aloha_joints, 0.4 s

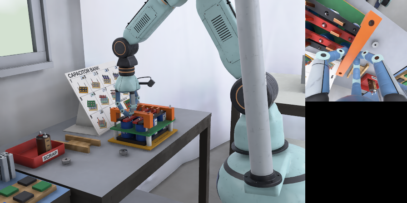R joints 1 15 110 -3 46 -87, 439 -16 136, 2 -4 -100, 3 100 -4, 15, tips 0 -31 146, 7 5 145, -5 5 146. Torso joints 270. Base. Camera -218 948 493, 48 -84 -26, -87 -49 -2
[0.016, 0.259, 1.915, -0.047, 0.802, -1.520, 0.10, 0.000, -0.031, 0.146, 0.007, 0.005, 0.145, -0.005, 0.005, 0.146, 0.270, 0.000, 0.000, 0.000]

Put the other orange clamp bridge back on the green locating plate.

[0.014, 0.280, 1.928, -0.050, 0.768, -1.515, 0.00, 0.000, -0.020, 0.143, -0.003, -0.001, 0.139, 0.005, -0.004, 0.140, 0.270, 0.000, 0.000, 0.000]
